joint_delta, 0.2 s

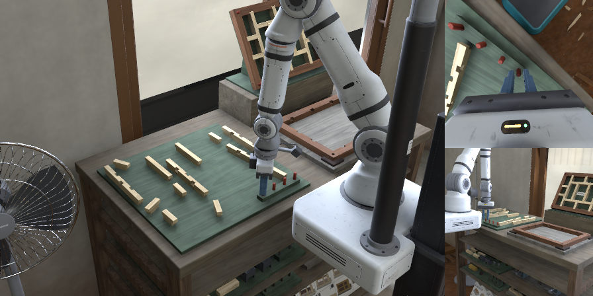R joints -22 29 145 -8 4 -15, 390 115 52, 0 1 -100, -71 71 1, 20. Torso joints 588. Camera -490 996 996, 65 -53 -54, -63 -78 1

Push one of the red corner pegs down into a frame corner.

R500505500511494489500
